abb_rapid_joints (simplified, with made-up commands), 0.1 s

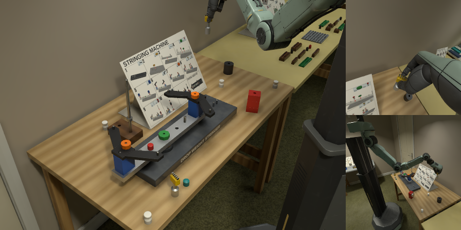R joints -7 35 81 0 -76 23, 801 122 324, 6 25 -97, 98 -20 1, 3, tips 20 41 148, 21 71 150, 8 54 76, -14 52 67. Torso joints 783. Base. Camera -672 580 895, 79 -16 -59, -19 -98 1
MoveAbsJ [-7.0,34.8,80.9,0.0,-75.7,23.2], v10, fine, tool0;
g_MoveTo 2.5;
Set_thumb [19.6,40.9,148.3];
Set_index [21.4,71.4,150.2];
Set_middle [8.3,53.6,75.9];
Set_ring [-13.8,51.7,67.5];
Set_torso [783.5];
Set_base [0.0,0.0,0.0];

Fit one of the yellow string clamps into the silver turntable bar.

MoveAbsJ [-9.0,29.9,88.9,1.8,-79.1,21.7], v400, fine, tool0;
g_MoveTo 0.0;
Set_thumb [23.5,65.9,139.2];
Set_index [25.5,47.1,140.2];
Set_middle [8.3,53.1,76.6];
